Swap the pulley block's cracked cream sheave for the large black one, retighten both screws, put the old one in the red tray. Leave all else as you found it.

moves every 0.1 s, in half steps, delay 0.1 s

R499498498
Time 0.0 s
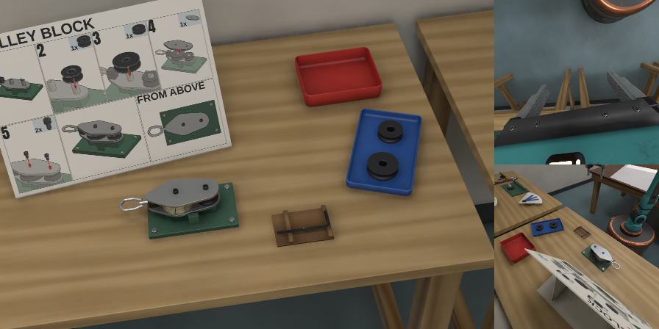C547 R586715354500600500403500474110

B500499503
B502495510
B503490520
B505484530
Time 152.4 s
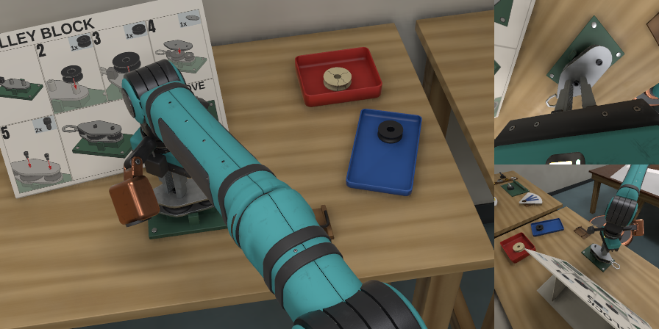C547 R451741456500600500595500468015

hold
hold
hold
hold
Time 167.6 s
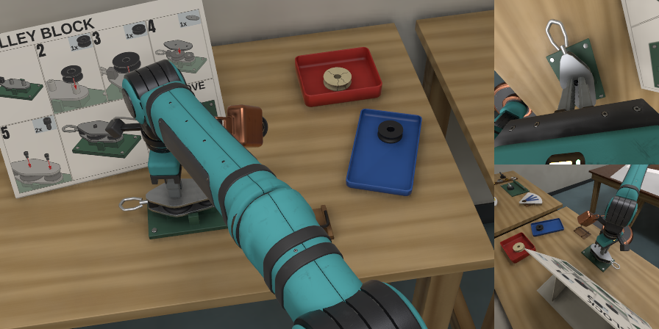C547 R451741456500600501523499597009

R500498497498638501500
R500498497498598501500
hold
hold
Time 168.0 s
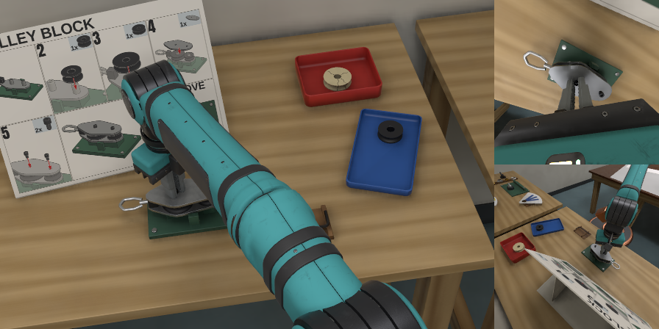C547 R451741456500600501575499567008

hold
hold
hold
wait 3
R502498499500500500514
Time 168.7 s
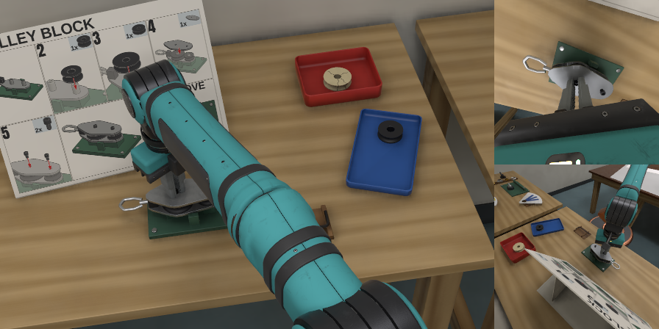C547 R451741456500600500576500565008

R502498499500500500508
hold
hold
R500494497500476500500
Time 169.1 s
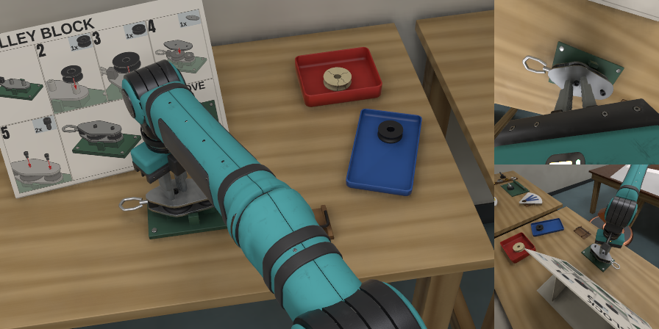C547 R451741456500600500576500565016

R500488497500432500500
R500484497500390500500
R500480497500362500500
R503478498500352500500
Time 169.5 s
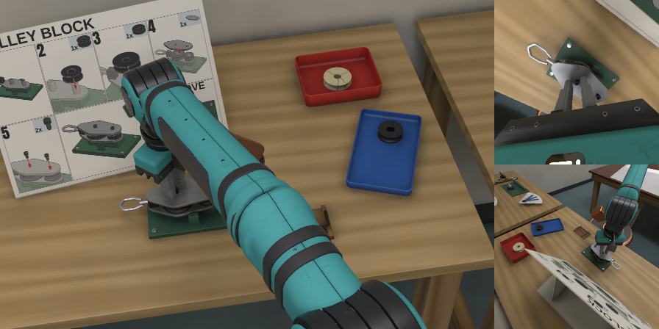C547 R451740456500600500540500592016

R502478496500348500500
R506482498500350500500
R512486499500350500500
R516492501501352502500
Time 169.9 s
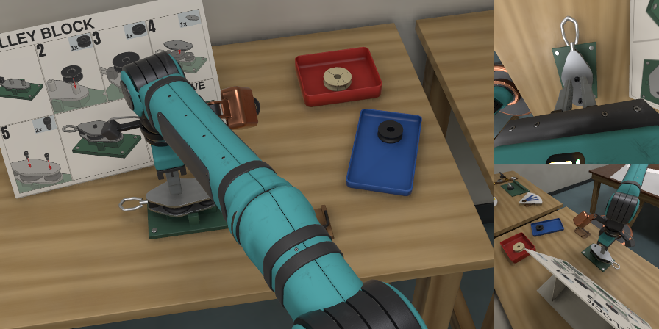C547 R451737456500600499461501592016

R521494501501354502500
R523496500501356502500
R523496500501356502500
R523496500501354502500
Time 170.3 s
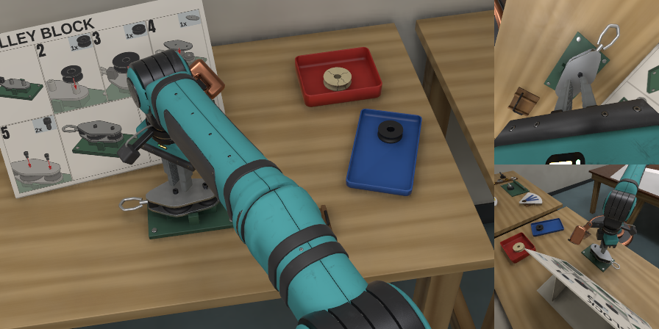C547 R455737456500600499407500538016

R523496500501354502500
R523496500501354502500
R523498500500356500500
R523498500500356500500
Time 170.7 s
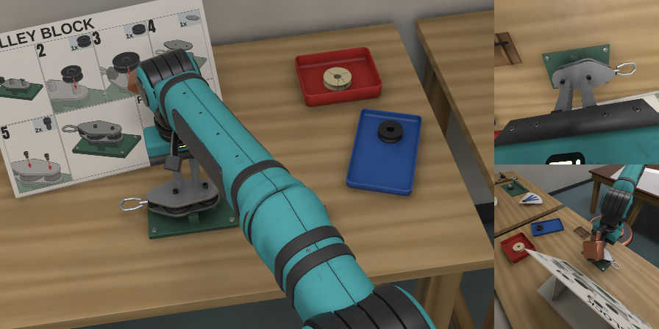C547 R458737456500600500408500461016

R523498500500356500500
R523496500500354500500
R523496500500354500500
R521496501500354500500
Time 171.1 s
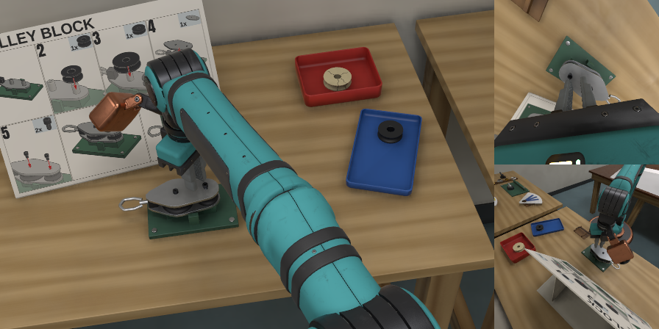C547 R461737457500600500462501407016

R520498502498352501500
R518500501498350501500
R513506500499350498500
R509508498499348498500
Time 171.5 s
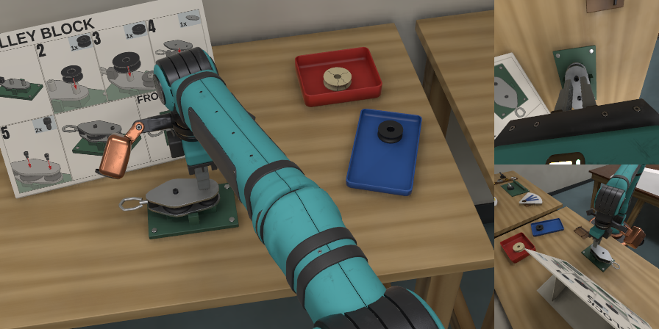C547 R464737457500600500540500409016

R503512498499348498500
R500512497500348500500
R500514497500348500500
R500512497500350500500
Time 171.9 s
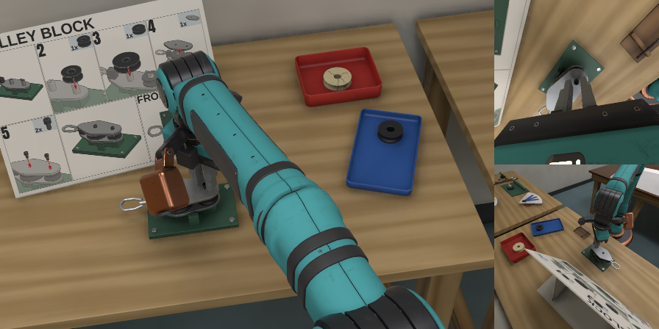C547 R464740457500600500594500467016

R502508499499384498500
R502504499499430498500
hold
hold
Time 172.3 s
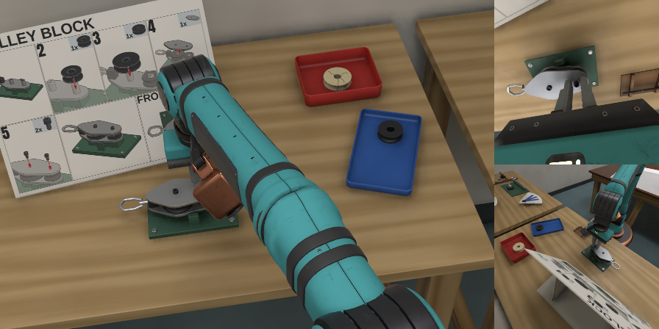C547 R464741457500600500599500517016

hold
hold
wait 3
R500496497501544502484
R500496497501590502500
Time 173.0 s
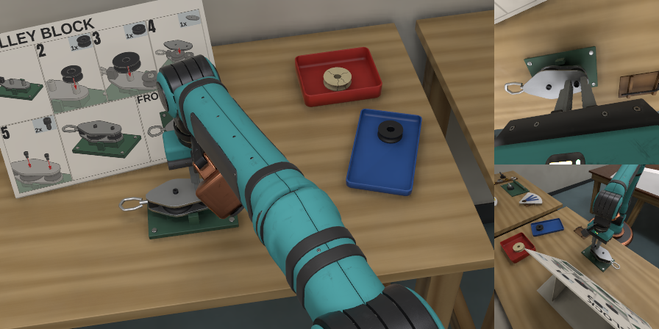C547 R464741457500600500599500517012

R502496496501628502500
R502496496500644500500
R502496496500648500500
R502496496500650500500
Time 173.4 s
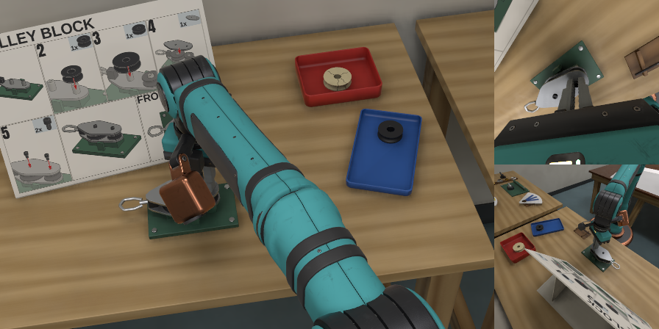C547 R464741457500600500589500454008

R502496496501652502500
R502496496501652502500
R502496496501652502500
R502496496501650502500
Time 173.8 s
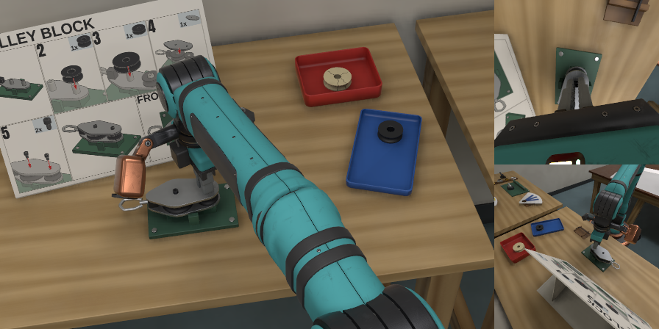C547 R464741457500600500528500404008

R502496496500650500500
R502496496500650500500
R502496496500652500500
R502496496500652500500
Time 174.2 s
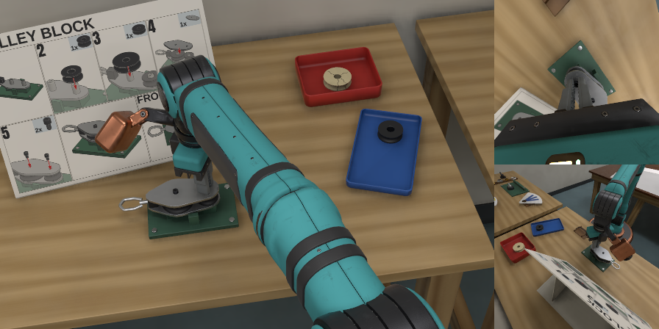C547 R464741457500600500450500414008

R502496496502652499500
R502496496502652499500
R502496496502650499500
R502496496500650500500
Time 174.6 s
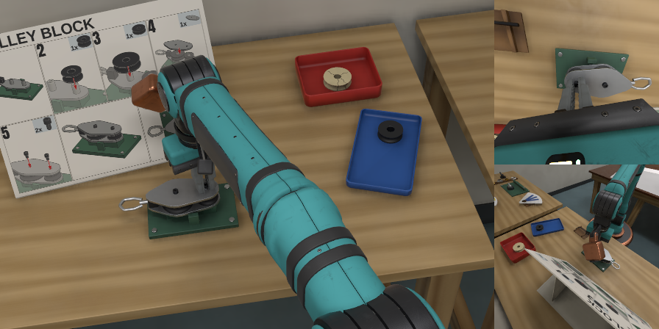C547 R464741457500600500402500478008

R502496496500650500500
R502496496500652500500
R502496496500652500500
R502496496499652498500
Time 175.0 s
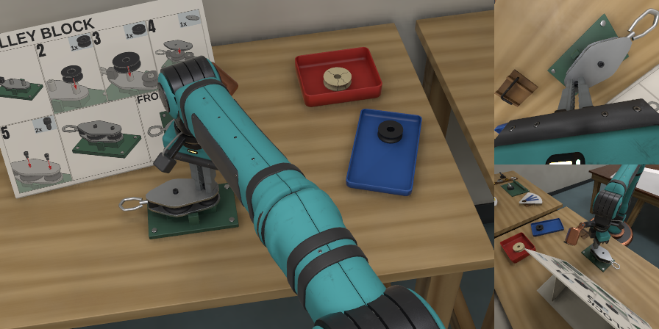C547 R464741457499600501417499556008

R502496496500650500500
R502496496498650501500
R502496496498650501500
R502496496498652501500
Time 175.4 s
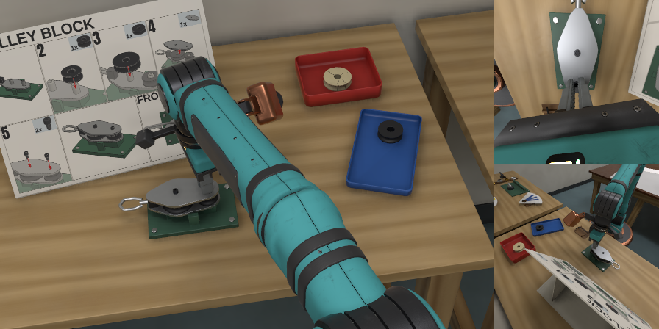C547 R464741457500600501484499599008

R502496496497652500500
R502496496497652500500
R502496496498630501500
R502496496498588501500
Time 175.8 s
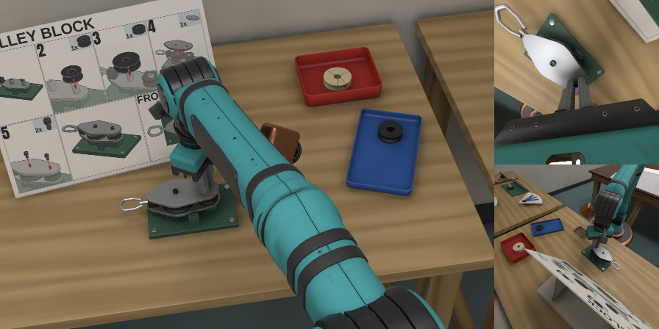C547 R464742457500600501561499579008

R502496496498524501514
R502496496497454500508
R500496497499398498500
R500498497500366500500
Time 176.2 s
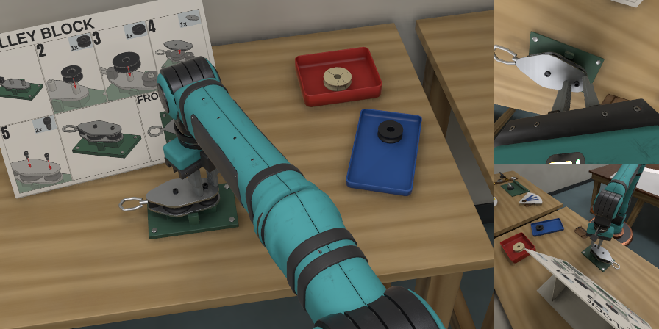C547 R464741457500600500570500571016

R500498497500354500500
R502496499500350500500
R502496499500350500500
R502496499500348500500
